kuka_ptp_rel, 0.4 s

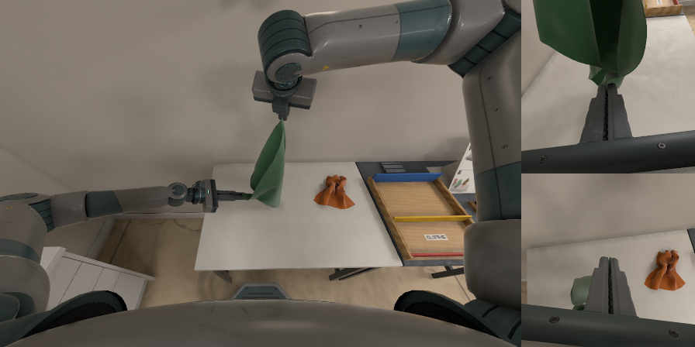R joints 108 22 -91 123 -106 100 113, 587 -67 524, 57 -13 -81, -26 -97 -3, 2. L joints 52 52 -95 107 131 -10 -81, 516 80 170, 24 -86 -45, -97 -26 -1, 2. Torso joints 937. Base. Head 0 52. Camera 131 2 827, 61 0 -79, 0 -100 0

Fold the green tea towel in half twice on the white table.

R: PTP_REL {A1 -0.77, A2 1.06, A3 -2.90, A4 -4.75, A5 6.11, A6 -0.45, A7 6.55}
R: GRIP(0.5)
L: PTP_REL {A1 22.42, A2 -0.12, A3 -19.64, A4 1.96, A5 -4.96, A6 -2.81, A7 13.92}
L: GRIP(0.0)
